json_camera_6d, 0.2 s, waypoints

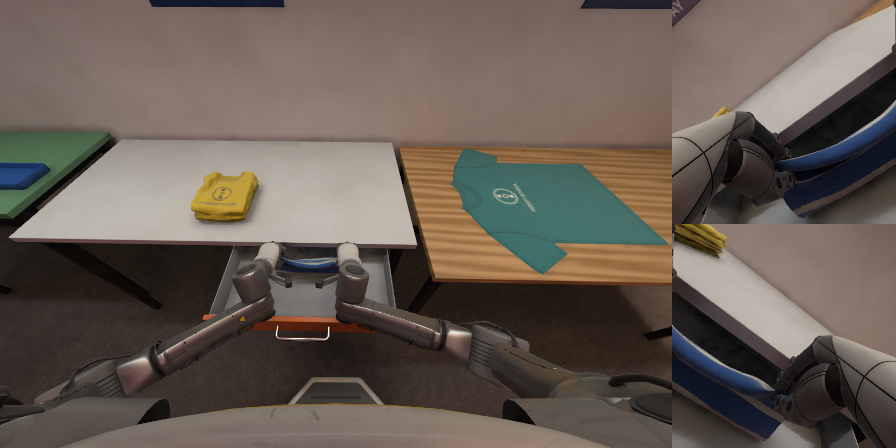R 25 132 807, 0 41 91, 0 -91 41, 0, tips 18 48 132, 25 64 135, 6 65 136, -11 58 131. L -195 131 808, 0 41 91, -1 91 -41, 0, tips 18 -48 132, 25 -63 135, 7 -63 135, -11 -58 131. Base. Head 0 50. Camera 1502, 0 -64 -77
{"right": {"position": [0.025, 0.132, 0.807], "rotation": [-1.000, -0.004, 0.001, 0.004, -0.912, 0.411], "gripper": 0.000, "thumb": [0.018, 0.048, 0.132], "index": [0.025, 0.064, 0.135], "middle": [0.006, 0.065, 0.136], "ring": [-0.011, 0.058, 0.131]}, "left": {"position": [-0.195, 0.131, 0.808], "rotation": [1.000, 0.006, -0.004, -0.007, 0.910, -0.414], "gripper": 0.000, "thumb": [0.018, -0.048, 0.132], "index": [0.025, -0.063, 0.135], "middle": [0.007, -0.063, 0.135], "ring": [-0.011, -0.058, 0.131]}, "base": [0.000, 0.000, 0.000], "head": [0.001, 0.874]}

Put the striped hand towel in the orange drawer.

{"right": {"position": [0.025, 0.147, 0.805], "rotation": [-1.000, -0.003, 0.002, 0.003, -0.896, 0.445], "gripper": 0.000, "thumb": [0.019, 0.065, 0.125], "index": [0.023, 0.051, 0.130], "middle": [0.006, 0.056, 0.132], "ring": [-0.011, 0.058, 0.131]}, "left": {"position": [-0.196, 0.146, 0.806], "rotation": [1.000, 0.008, -0.001, -0.008, 0.895, -0.447], "gripper": 0.000, "thumb": [0.019, -0.065, 0.124], "index": [0.023, -0.049, 0.130], "middle": [0.006, -0.058, 0.132], "ring": [-0.011, -0.058, 0.131]}, "base": [0.000, 0.000, 0.000], "head": [0.002, 0.874]}
